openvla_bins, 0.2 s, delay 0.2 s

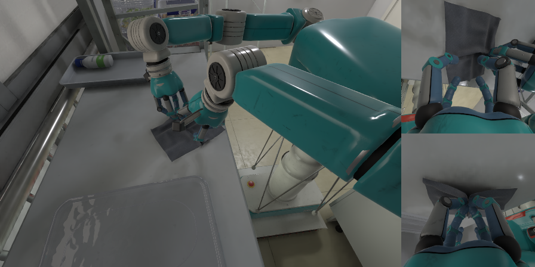R -68 -52 537, 23 78 58, 97 -16 -17, 3, tips 0 -9 121, 8 0 120, 0 7 120, -4 0 119. L -7 -27 476, -29 31 91, -96 -17 -24, 49, tips 0 31 123, 31 0 123, 0 -31 123, -31 0 123. Camera 1328, -2 -64 -77

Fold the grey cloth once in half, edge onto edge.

128 128 128 128 128 128 0 128 128 128 128 128 128 128 128 128 128 128 128 128 128 128 128 128 128 100 128 128 128 128 128 128 128 128 128 128 128 128
